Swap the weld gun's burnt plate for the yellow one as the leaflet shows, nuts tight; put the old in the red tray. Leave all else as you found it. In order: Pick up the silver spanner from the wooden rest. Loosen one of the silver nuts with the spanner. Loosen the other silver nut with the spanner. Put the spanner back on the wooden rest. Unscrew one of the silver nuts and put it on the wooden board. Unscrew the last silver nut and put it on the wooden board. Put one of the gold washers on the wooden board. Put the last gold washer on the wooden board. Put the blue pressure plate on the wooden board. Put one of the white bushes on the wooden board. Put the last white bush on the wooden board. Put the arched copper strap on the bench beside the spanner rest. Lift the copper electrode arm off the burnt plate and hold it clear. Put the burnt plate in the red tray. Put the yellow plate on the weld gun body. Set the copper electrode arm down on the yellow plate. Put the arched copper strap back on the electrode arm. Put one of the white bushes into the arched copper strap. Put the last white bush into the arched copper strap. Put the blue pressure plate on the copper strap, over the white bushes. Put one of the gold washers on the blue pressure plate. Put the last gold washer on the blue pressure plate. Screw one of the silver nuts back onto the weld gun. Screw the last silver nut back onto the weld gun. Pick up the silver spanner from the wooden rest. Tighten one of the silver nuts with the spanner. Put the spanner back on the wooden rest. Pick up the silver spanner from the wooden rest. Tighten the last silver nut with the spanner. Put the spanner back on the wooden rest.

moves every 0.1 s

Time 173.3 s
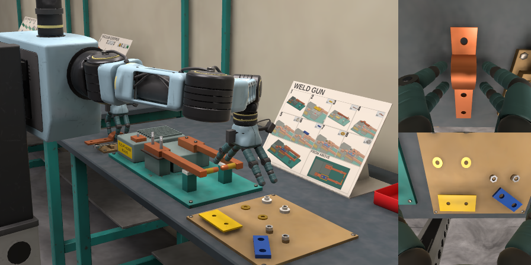C516 R527624577500600500553500415112t519406613i519594613m481594613r481407614e502558505 L423652771497600499553500415050t519533631i519467631m481467631r481533631e391573706

L499491498
Rt500513508i500487508r500513508 L499484498
Rt500511508i500488508m500489507r500512508 L498477499
Rt500505504i500495503m500493504r500505503 L499465498t500498500i500503500m500503500r500497500
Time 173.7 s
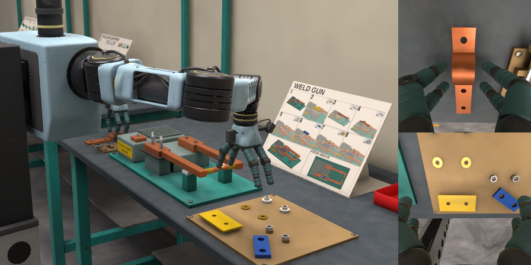C516 R527624577500600500553500415112t519421623i519580623m481581622r481421623e502558505 L423648771497600499553501415050t519533631i519467631m481467631r481533631e388570708

Rt500506504i500495504m500494504r500505504 L500449497t500490498i500515497m500515497r500485497
Rt500504502i500496502r500503502 L503436489500503500500t500497500i500504500m500504500r500496500
Rt500509504i500489505m500490505r500511505 L508430478499507500500t500488498i500517496m500517496r500483496
Rt500503501i500495502m500497501r500505502 L516437462499514500500t500501501i500497501m500497501r500503501e469467500
